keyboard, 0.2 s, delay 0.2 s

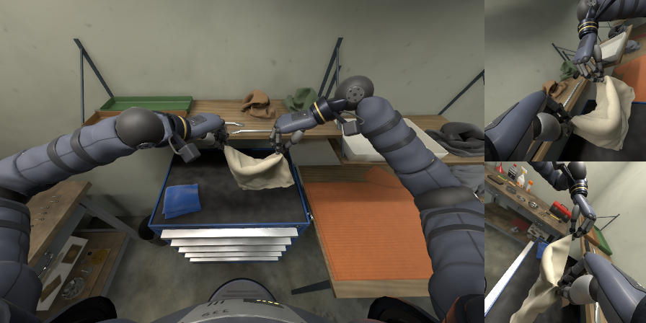R 114 348 353, -15 99 1, -98 -15 12, 0, tips 13 38 126, 21 50 125, 4 50 126, -13 46 122, -28 49 110. L -59 323 352, 25 93 26, -61 36 -70, 0, tips 17 -41 125, 23 -54 126, 4 -44 124, -12 -47 122, -28 -49 109. Base. Head 0 49. Camera 1650, 0 75 66, 100 0 0

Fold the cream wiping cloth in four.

-
